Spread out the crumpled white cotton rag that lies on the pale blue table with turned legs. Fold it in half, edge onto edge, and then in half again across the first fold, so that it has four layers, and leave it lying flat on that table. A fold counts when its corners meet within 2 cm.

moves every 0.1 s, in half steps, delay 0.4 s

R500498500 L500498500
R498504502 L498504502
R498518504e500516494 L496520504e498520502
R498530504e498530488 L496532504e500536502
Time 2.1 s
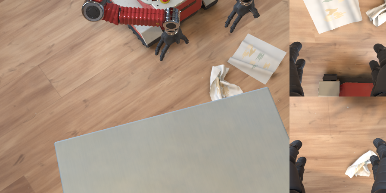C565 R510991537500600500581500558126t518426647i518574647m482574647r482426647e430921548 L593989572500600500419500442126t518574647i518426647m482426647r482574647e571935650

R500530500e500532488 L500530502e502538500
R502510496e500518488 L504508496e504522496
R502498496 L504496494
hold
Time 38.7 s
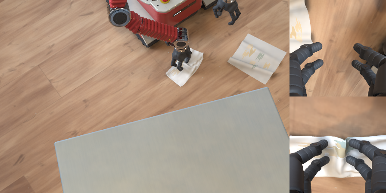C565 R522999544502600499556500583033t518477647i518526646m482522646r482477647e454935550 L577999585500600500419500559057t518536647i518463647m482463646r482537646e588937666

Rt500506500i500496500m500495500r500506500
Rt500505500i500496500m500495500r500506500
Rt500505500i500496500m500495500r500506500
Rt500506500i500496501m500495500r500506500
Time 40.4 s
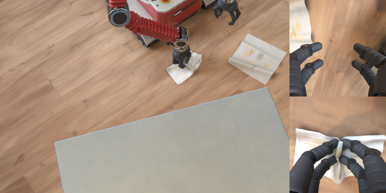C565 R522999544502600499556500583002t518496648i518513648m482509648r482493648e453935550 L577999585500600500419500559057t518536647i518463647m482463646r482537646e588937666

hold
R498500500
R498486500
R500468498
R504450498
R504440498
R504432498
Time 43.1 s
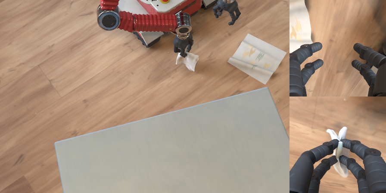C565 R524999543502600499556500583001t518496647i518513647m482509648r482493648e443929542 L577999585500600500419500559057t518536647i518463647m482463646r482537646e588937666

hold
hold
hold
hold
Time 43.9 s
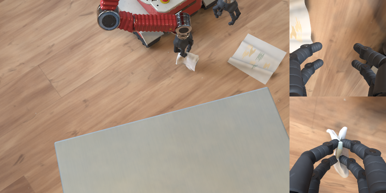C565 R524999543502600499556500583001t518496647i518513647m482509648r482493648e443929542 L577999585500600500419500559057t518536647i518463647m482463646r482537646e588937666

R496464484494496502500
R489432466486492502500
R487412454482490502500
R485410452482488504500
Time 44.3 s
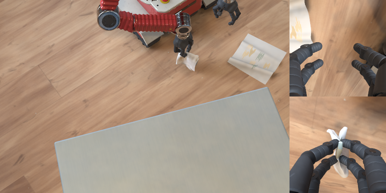C565 R524999543502600499556500583001t518496647i518513647m482509648r482493648e443929542 L577999585500600500419500559057t518536647i518463647m482463646r482537646e588937666

R487406450480488504500
R487408452480490504500
R485406450480490504500
R485406450480488504500
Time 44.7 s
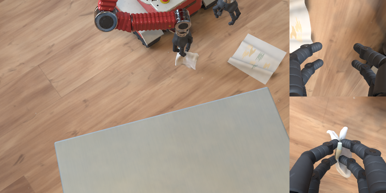C565 R521995535501599489551509585001t518496647i518513647m482509648r482493648e440924535 L577999585500600500419500559057t518536647i518463647m482463646r482537646e589937666

R485408452482488504500
R485404450480488504500
R485406450480488504500
R485406450480490504500
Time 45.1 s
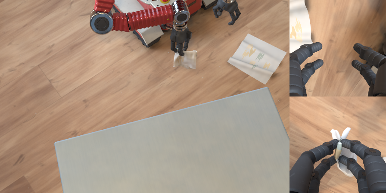C565 R518973523499596473542525587001t518496648i518513647m482509648r482493648e437916527 L577999585500600500419500559057t518536647i518463647m482463646r482537646e588937666

R485408450482490504500
R485406450482490504500
R485408450480490504500
R485410448480488504500
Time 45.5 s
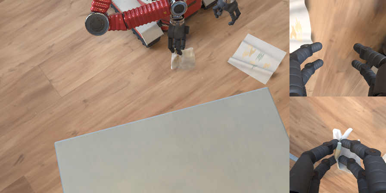C565 R515955513499592461534537586001t519496648i518513647m482509648r482493648e435908520 L577999585500600500419500559057t518536647i518463647m482463646r482537646e588937666

R483408446480488504500
R483408448480488504500
R485406448480488502500
R483408448480490502500
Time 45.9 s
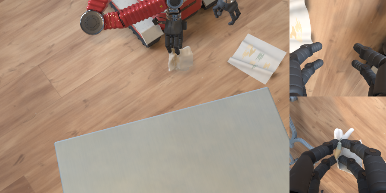C565 R511933500501584446525552582000t519496648i518513647m482509648r482493648e432898514 L577999585500600500419500559057t518536647i518463647m482463646r482537646e588937666

R483408446480490504500
R485410448480488504500e474444490
R483406446480488504500
R483408448480488502500
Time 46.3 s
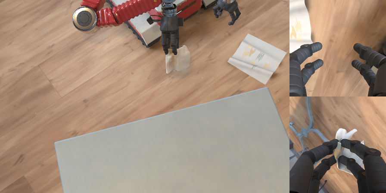C565 R508915489504577436518562576000t519496648i518513647m482509648r482493648e427887510 L577999585500600500419500559057t518536647i518463647m482463646r482537646e588937666

R483410448480490502500
R481406446480488504500
R483410448480488504500
R483408446480488502500
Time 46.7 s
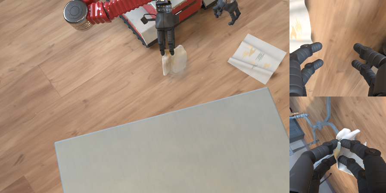C565 R504896478507567426509573568000t519496648i518513647m482508648r482493648e421875509 L577999585500600500419500559057t518536647i518463647m482463646r482537646e588937666

R483408448480488502500
R483410448480490502500
R485410446480490502500
R487410446478488502500
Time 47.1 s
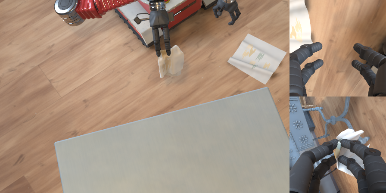C565 R501876466512556418501582557000t519496648i518512647m482508648r482493648e415867511 L577999585500600500419500559057t518536647i518463647m482463646r482537646e588937666

R489410444478490502500
R495412440480492500500
R503414436482496498500
R507418436482498496500
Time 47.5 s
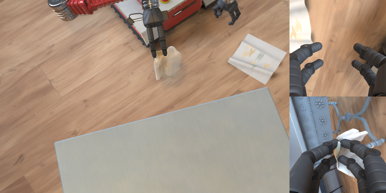C565 R497854452519543412494590542000t519496648i518512647m482508648r482493648e412862512 L577999585500600500419500559057t518536647i518463647m482463646r482537646e588937666

R513418432482500496500
R515422432482500496500
R519422432482500494500
R517424432480500494500
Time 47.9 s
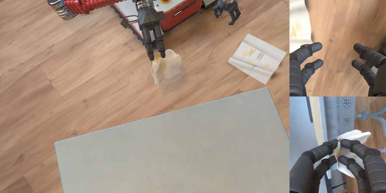C565 R498836438522531407493595530000t519496648i518512647m482508648r482493649e417860509 L577999585500600500419500559057t518536647i518463647m482463646r482537646e588937666

R519430426480500494500
R521440420480500494500
R523452410480500494500
R525468406484500496500
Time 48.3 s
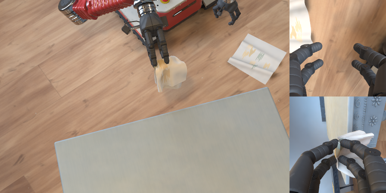C565 R501819422523518404496598517000t519496648i518512647m482508648r482493649e428859503 L577999585500600500419500559057t518536647i518463647m482463646r482537646e588937666

R526486402486500496500
R526498400488500496500
R525508404488500496500
R525510410488500496500
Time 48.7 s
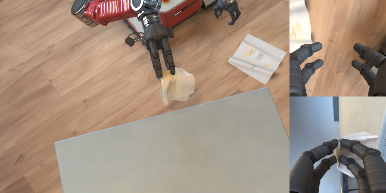C565 R505809405524506403499600506000t519496648i518512647m482508648r482493649e441857499 L577999585500600500419500559057t518536647i518463647m482463646r482537646e588937666

R521510420490502498500
R517508432492502498500
R513504450494500498500
R509504462496500498500
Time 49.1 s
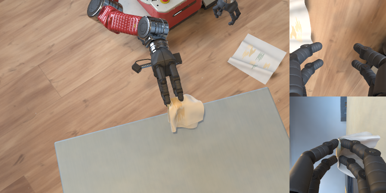C565 R510809383524498403501600498000t519496648i518512647m482508648r482493649e457853496 L577999585500600500419500559057t518536647i518463647m482463646r482537646e588937666

R506502478
hold
hold
hold
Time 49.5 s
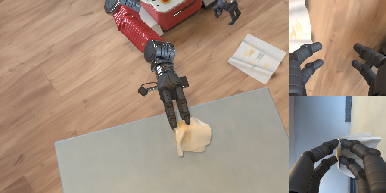C565 R514811369523492403501600493000t519496648i518512647m482508648r482493649e472844497 L577999585500600500419500559057t518536647i518463647m482463646r482537646e588937666

R498496500498500500500
hold
R500496502
hold
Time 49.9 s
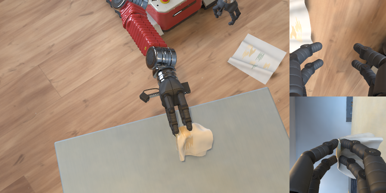C565 R514811367523492403502600492000t519496648i518512647m482508648r482493649e474842498 L577999585500600500419500559057t518536647i518463647m482463646r482537646e588937666

hold
hold
hold
hold
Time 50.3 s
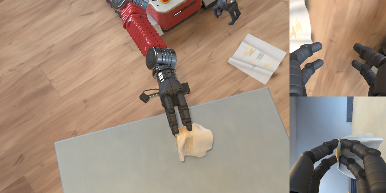C565 R514811367523491403502600491000t519496648i518512647m482508648r482493649e474842498 L577999585500600500419500559057t518536647i518463647m482463646r482537646e588937666

hold
hold
hold
hold
hold
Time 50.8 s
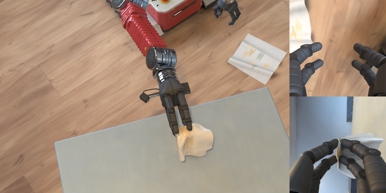C565 R514811367523491403502600491000t519496648i518512647m482508648r482493649e474842498 L577999585500600500419500559057t518536647i518463647m482463646r482537646e588937666

R490512500504500500500
R480530500508500502500
R470538502514500504500
R468530510520500506500
R466524521524500506500
R464526527528500506500
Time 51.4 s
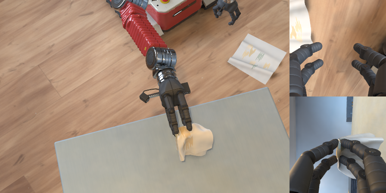C565 R513814367523493403502600493000t519496648i518512647m482508648r482493649e471845497 L577999585500600500419500559057t518536647i518463647m482463646r482537646e588937666

R468524530530498508500
R469520534530498508500
R471518534528500508500
R474522532528500508500
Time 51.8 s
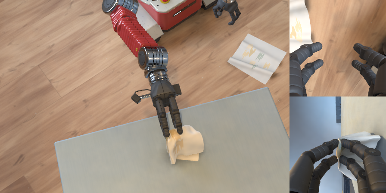C565 R506822370523509403498600509000t519496648i518512647m482508648r482493649e461848496 L577999585500600500419500559057t518536647i518463647m482463646r482537646e589937666

R480518530524500506500
R480514526520500504500
R484514522518500504500
R488512520514500504500
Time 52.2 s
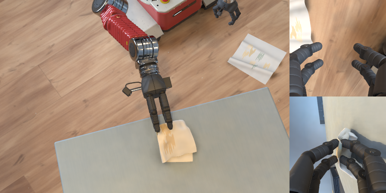C565 R499829378522534408492594533000t519496648i518512647m482508648r482493648e455848497 L577999585500600500419500559057t518536647i518463647m482463646r482537646e588937666

hold
R496500504
hold
hold
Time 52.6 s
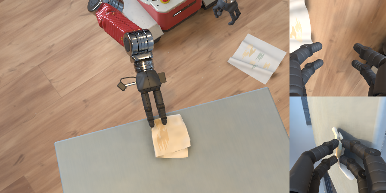C565 R496833383521546414490589545000t519496648i518512647m482508648r482493648e452847497 L577999585500600500419500559057t518536647i518463647m482463646r482537646e588937666

R500476490486500496500
R502458480472500492500
R504452478464500491500
R506452478464500493500
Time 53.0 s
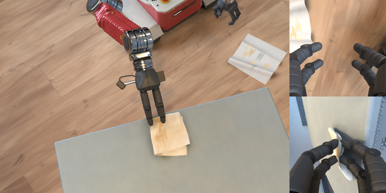C565 R496833383521546413490589544000t519496648i518512647m482508648r482493648e452848497 L577999585500600500419500559057t518536647i518463647m482463646r482537646e588937666

R504456480464500497500
R504460482462498501500
R504466484462498505500
R504470484464498507500
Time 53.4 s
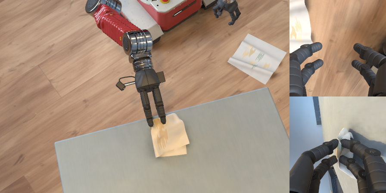C565 R497824378522524406494597524000t519496648i518512647m482508648r482493648e450850497 L577999585500600500419500559057t518536647i518463647m482463646r482537646e588937666

R504468486462500507500
R502470486462500507500
R504472486462498507500
R502472488464498509500
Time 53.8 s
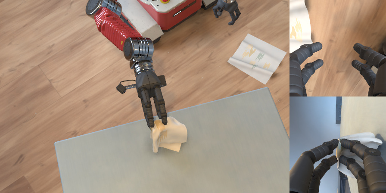C565 R498815374523496403490599493000t519496648i518512647m482508648r482493648e450853497 L577999585500600500419500559057t518536647i518463647m482463646r482537646e588937666

R504476494470496516500
R504478498476494522500
R502476504480494526500
R506480506482494530500
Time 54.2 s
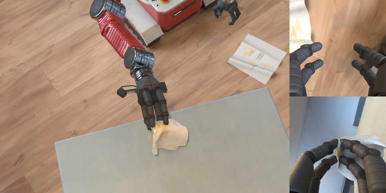C565 R499810371525474407485594470000t519496648i518512647m482508648r482493648e455856496 L577999585500600500419500559057t518536647i518463647m482463646r482537646e588937666

R504482506482494532500
R504482508484492532500
R502486510488494532500
R502488510493496534500
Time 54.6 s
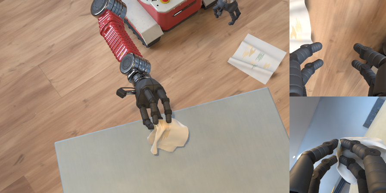C565 R501805371537466414466582453000t519496648i518512647m482508648r482493648e454851497 L577999585500600500419500559057t518536647i518463647m482463646r482537646e588937666

R504490512497496536500
R502492512499496536500e484454510
R498496512501498538500e486458508
R502498510501498538500e494456508
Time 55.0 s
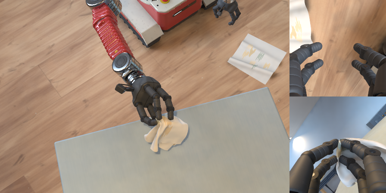C565 R502803373549471418450567446000t519496648i518512647m482508648r482493648e451842498 L577999585500600500419500559057t518536647i518463647m482463646r482537646e588937666

R498496510503500536500
R498496510503502536500
R496502506505506538500
R492502504505510536500
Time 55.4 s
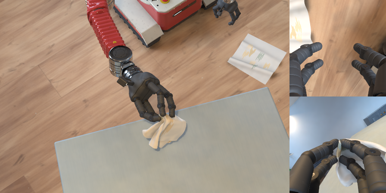C565 R503804375556484419436553445000t519496648i518512647m482508648r482493648e448832500 L577999585500600500419500559057t518536647i518463647m482463646r482537646e589938666

R490500506505510534500
R488504504505510534500e510468512
R488506502507512534500e516472512
R486506502508516532500e520470512
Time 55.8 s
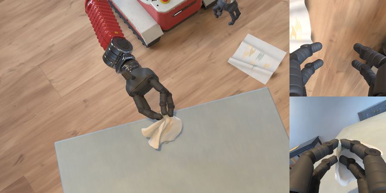C565 R502805376554501416421536449000t519496648i518512647m482508648r482493648e448822503 L577999585500600500419500559057t518536647i518463647m482463646r482537646e589937666

R486502504510518530500e528470512
R482504502512522528500e532476510
R482502500512524526500e542484505
R482502500512522524500e546496499
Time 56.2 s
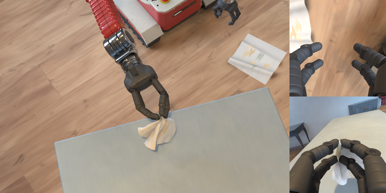C565 R498807377542520411409515460000t519496648i518512647m482508648r482493648e451815506 L577999585500600500419500559057t518536647i518463647m482463646r482537646e588937666

R490502500508514516500
hold
hold
hold
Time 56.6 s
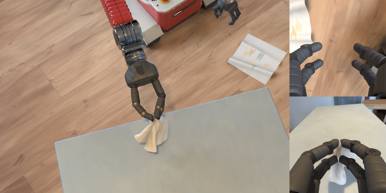C565 R495809377525533409403502474000t519496647i518512647m482509648r482493648e459812507 L577999585500600500419500559057t518536647i518463647m482463646r482537646e589937666

hold
hold
hold
hold
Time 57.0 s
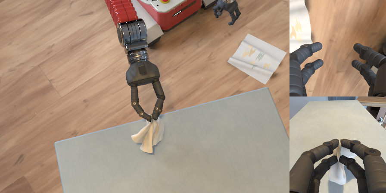C565 R494809377522535409403500477000t519496647i518512647m482509648r482493648e461812507 L577999585500600500419500559057t518536647i518463647m482463646r482537646e588937666

hold
hold
hold
hold
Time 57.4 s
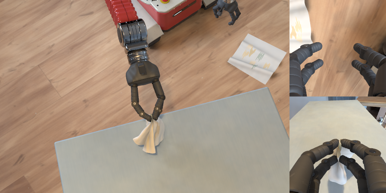C565 R494809377522534409403500477000t519496647i518512647m482509648r482493648e461812506 L577999585500600500419500559057t518536647i518463647m482463646r482537646e588937666

hold
hold
hold
hold
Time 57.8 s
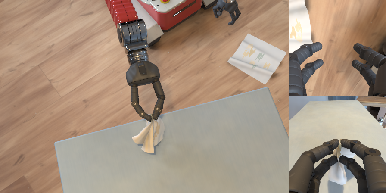C565 R494809377522534409403500477000t519496647i518512647m482509648r482493648e461812506 L577999585500600500419500559057t518536647i518463647m482463646r482537646e588937666

hold
hold
hold
hold
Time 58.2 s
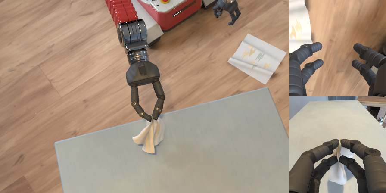C565 R494809377522534409403500477000t519496647i518512647m482509648r482493648e461812506 L577999585500600500419500559057t518536647i518463647m482463646r482537646e588937666

hold
hold
R508508512508500502500
R518520520516500504500
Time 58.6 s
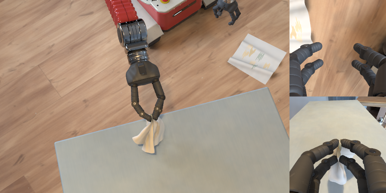C565 R494809377522534409403500477000t519496647i518512647m482509648r482493648e461812506 L577999585500600500419500559057t518536647i518463647m482463646r482537646e588937666

R530522520516500506500e520508498
R538524513510500506500e518514494
R542524509504498506500
R544518509502498506500
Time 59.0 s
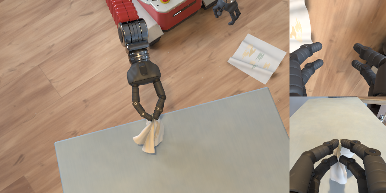C565 R496812379522540411403500477000t519496647i518513647m482509648r482493648e462811507 L577999585500600500419500559057t518536647i518463647m482463646r482537646e588937666

R546518509500498508500
R546520507498498510500e518512496
R546518507496498512500e520516494
R546520505496498514500e528516496
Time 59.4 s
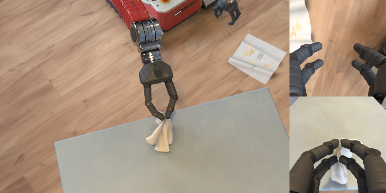C565 R505818381520546413403497476000t519496647i518513647m482509648r482493648e466813506 L577999585500600500419500559057t518536647i518463647m482463646r482537646e588937666

R546520507494498518500e528512498
R544520507494498518500e530514498
R544522507494498520500e532516500
R544522507494496522500e530518500
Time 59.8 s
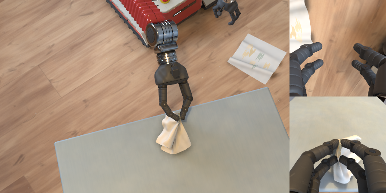C565 R516823382518546413404488474000t519496647i518513647m482509648r482493648e471816505 L577999585500600500419500559057t518536647i518463647m482463646r482537646e588937666

R538516509494498518500e528516498
R530516508494500514500e526516500
R528516506494500514500e522516498
R522512506496500512500e518516498
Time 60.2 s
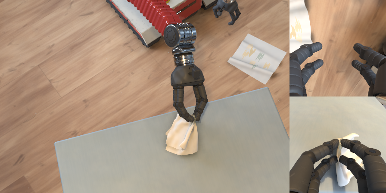C565 R525828383512544411408472473000t519496647i518513647m482509648r482493648e477819505 L577999585500600500419500559057t518536647i518463647m482463646r482537646e589937666

R512502506498500508500
hold
hold
hold
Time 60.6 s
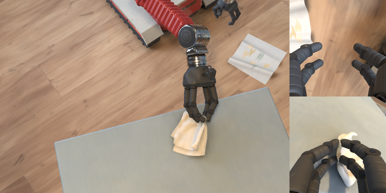C565 R531832384508542410411462474000t519497647i518513647m482509648r482493648e482822504 L577999585500600500419500559057t518536647i518463647m482463646r482537646e589937666

hold
hold
hold
hold
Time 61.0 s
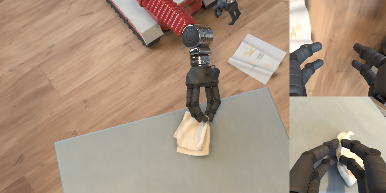C565 R532832384507543410412460474000t519497647i518513647m482509648r482493648e483823504 L577999585500600500419500559057t518536647i518463647m482463646r482537646e589937666

hold
hold
hold
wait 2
R500494504496498514500
